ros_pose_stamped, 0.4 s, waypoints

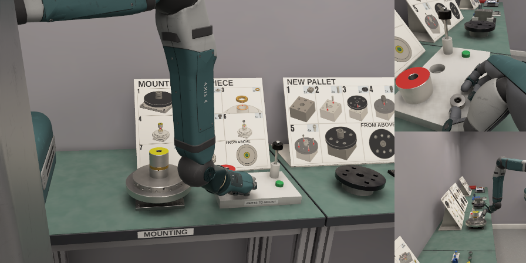R 400 -483 25, 65 -11 -75, -17 -99 0, 19, tips 17 23 106, 17 70 108, 6 44 74. Camera -328 -173 483, 90 -26 -35, -27 -96 3
pose: {position: {x: 0.4003, y: -0.4832, z: 0.0252}, orientation: {x: 0.933, y: -0.078, z: 0.351, w: 0.029}}
gripper: {position: 0.0185}
thumb: {thumb_x: 0.0169, thumb_y: 0.0234, thumb_z: 0.1063}
index: {index_x: 0.0168, index_y: 0.0704, index_z: 0.1075}
middle: {middle_x: 0.0060, middle_y: 0.0436, middle_z: 0.0743}

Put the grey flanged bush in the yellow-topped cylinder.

pose: {position: {x: 0.4009, y: -0.4832, z: 0.0245}, orientation: {x: 0.932, y: -0.079, z: 0.351, w: 0.030}}
gripper: {position: 0.0113}
thumb: {thumb_x: 0.0180, thumb_y: 0.0284, thumb_z: 0.1063}
index: {index_x: 0.0178, index_y: 0.0654, index_z: 0.1076}
middle: {middle_x: 0.0065, middle_y: 0.0437, middle_z: 0.0741}
